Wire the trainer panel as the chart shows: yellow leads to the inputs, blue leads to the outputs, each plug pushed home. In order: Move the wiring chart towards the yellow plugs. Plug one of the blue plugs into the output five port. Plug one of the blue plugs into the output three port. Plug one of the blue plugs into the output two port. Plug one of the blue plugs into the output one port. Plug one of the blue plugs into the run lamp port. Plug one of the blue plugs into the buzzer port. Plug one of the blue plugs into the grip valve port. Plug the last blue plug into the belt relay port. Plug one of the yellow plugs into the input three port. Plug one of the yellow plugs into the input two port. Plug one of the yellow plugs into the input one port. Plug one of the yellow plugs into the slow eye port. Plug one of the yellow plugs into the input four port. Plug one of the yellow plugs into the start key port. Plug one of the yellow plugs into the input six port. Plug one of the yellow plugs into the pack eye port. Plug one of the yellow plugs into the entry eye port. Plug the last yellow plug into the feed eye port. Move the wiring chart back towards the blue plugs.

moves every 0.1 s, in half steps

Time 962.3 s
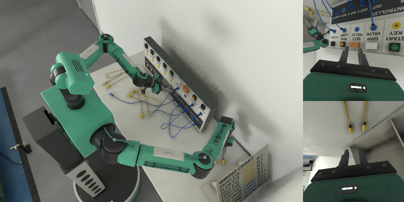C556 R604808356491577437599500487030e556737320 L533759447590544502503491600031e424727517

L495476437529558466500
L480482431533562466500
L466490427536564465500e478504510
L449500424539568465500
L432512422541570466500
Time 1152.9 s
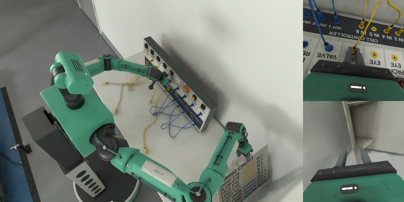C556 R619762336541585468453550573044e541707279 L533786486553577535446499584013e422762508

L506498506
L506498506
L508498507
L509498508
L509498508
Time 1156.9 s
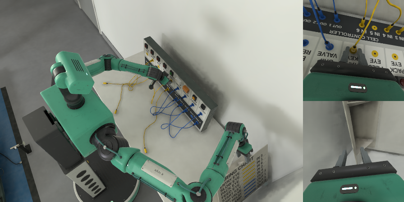C556 R619762336541585468453550573044e541707279 L533784485554576535446500584027e422762508

L464456479498500499500
L450448471
L440448463
L439456458500504500500e491486511
L442468453500510500500
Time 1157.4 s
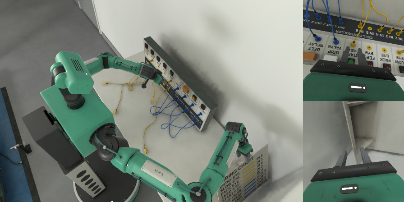C556 R619762336541585468453550573044e541707279 L521772477555576534447501585027e419759511

L451482449500516500500
L462498446499522502504
L469510445501528503500
L471514442500532500500
L472514440500534500500
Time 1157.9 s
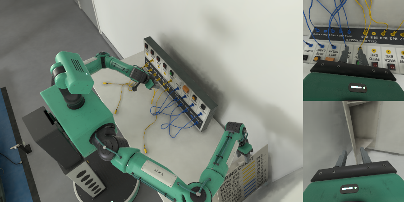C556 R619762336541585468453550573044e541707279 L511772463561576522467500594031e415761512

L472514440500534500500
L473514443500532500500e487504502
L471516442500532500500
L472514440498532499500
L473516438497534501500
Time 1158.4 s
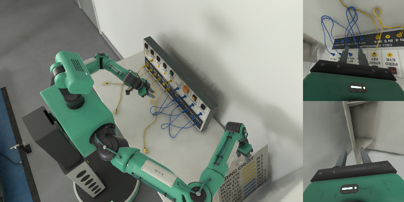C556 R619762336541585468453550573044e541707279 L504776447565576503496500600031e411763513

L478518439499534502500
L481522436500532500500
L485524434500532500500
L487526430500534500500
L489526431498534499500
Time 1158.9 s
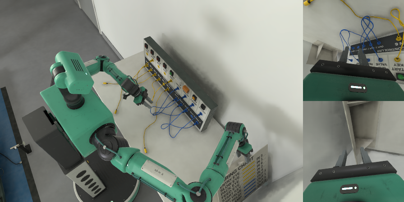C556 R619762336541585468453550573044e541707279 L500783430562577483526500596031e413767510

L488528433498534499500e516508488
L487528435500532500500
L489526436500532500500
L488526433500532500500
L488528433500534500500
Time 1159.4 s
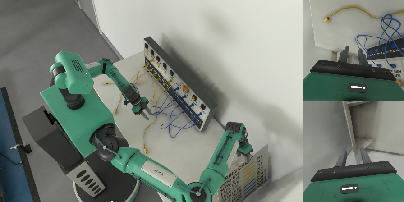C556 R619762336541585468453550573044e541707279 L498790412554577466554500584031e418769506

L488528433500534500500
L487528435498532499500
L485526434498532499500
L487526435500534500500
L487526435500534500500
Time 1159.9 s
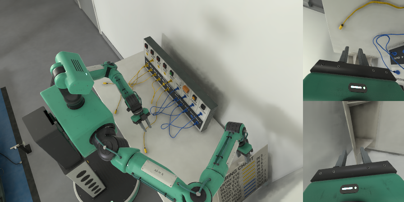C556 R619762336541585468453550573044e541707279 L495798394541577451577500564031e426772500

L487526435500532500500
L484528435500532500500
L485528438500532500500
L486524444500530500500
L489520452500524500500
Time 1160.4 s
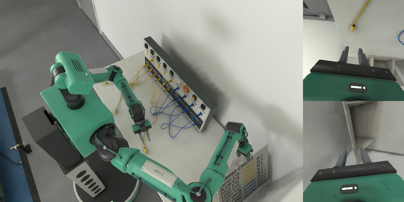C556 R619762336541585468453550573044e541707279 L493806377525577441592500539031e435773491

L489512466500518500500
L491508479500510500500
L495502493500504500500
L497500498
hold
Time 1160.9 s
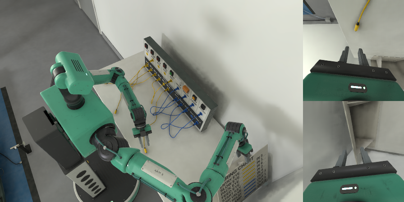C556 R619762336541585468453550573044e541707279 L491808372520577439595500531031e438773488

hold
hold
L497504501
L497510501498502499500
L499522502
L498532503500502500503
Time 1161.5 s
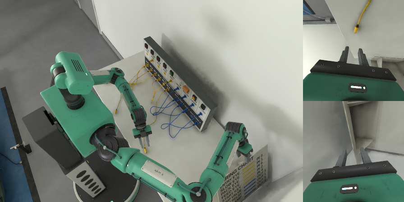C556 R619762336541585468453550573044e541707279 L492812372519576438595500530032e437774488

L496542502500502500500
L496546502500502500495
L497548501500502500500
L499546502e494510494
L499542502500502500500
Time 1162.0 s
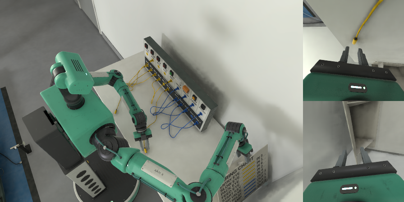C556 R619762336541585468453550573044e541707279 L492824373518577438596500528029e435778487

L498538503
L497528501
L497516501
hold
hold
